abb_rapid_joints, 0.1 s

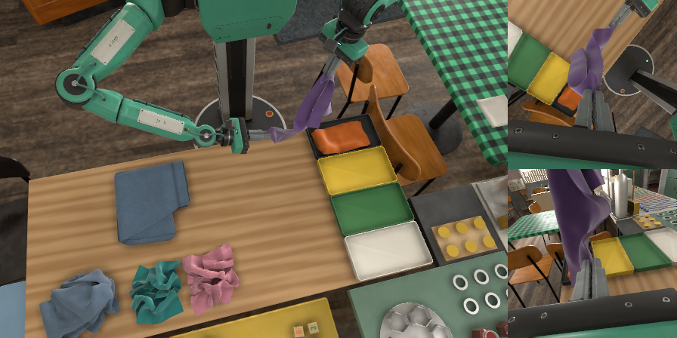R joints 82 49 -110 114 7 18 -120, 504 -27 304, 8 97 -23, 100 -7 2, 2. L joints 137 38 -111 108 -51 82 -1, 493 131 570, 1 -13 -99, -90 -44 5, 3. Torso joints 782. Base. Camera 1034 -239 1293, -39 13 -91, 25 97 3
T_ROB_R: MoveAbsJ [81.8,49.2,-110.1,113.8,7.1,17.9,-120.0], vmax, fine, tool0;
T_ROB_R: g_MoveTo 2.0;
T_ROB_L: MoveAbsJ [136.7,37.7,-111.5,108.0,-50.7,81.5,-1.4], vmax, fine, tool0;
T_ROB_L: g_MoveTo 3.4;
Set_torso [781.7];
Set_base [0.0,0.0,0.0];

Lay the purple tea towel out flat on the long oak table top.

T_ROB_R: MoveAbsJ [96.0,48.1,-122.1,115.3,5.4,19.2,-113.3], vmax, fine, tool0;
T_ROB_R: g_MoveTo 3.1;
T_ROB_L: MoveAbsJ [135.7,41.1,-112.0,109.7,-51.5,80.7,-9.3], vmax, fine, tool0;
T_ROB_L: g_MoveTo 3.6;
Set_base [-0.1,0.0,0.0];
